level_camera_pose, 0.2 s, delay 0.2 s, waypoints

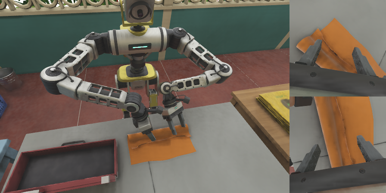R 39 576 290, 37 93 -9, 20 -17 -96, 80. L 177 578 305, 35 69 -63, -72 -23 -65, 67. Base. Camera 646, 1 75 66, 100 -2 0
R510644322537593491520483404080 L544644326535569437428477435067 B500500500

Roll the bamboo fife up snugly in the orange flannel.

R510644322537593492520483404080 L539646330522541412403497475085
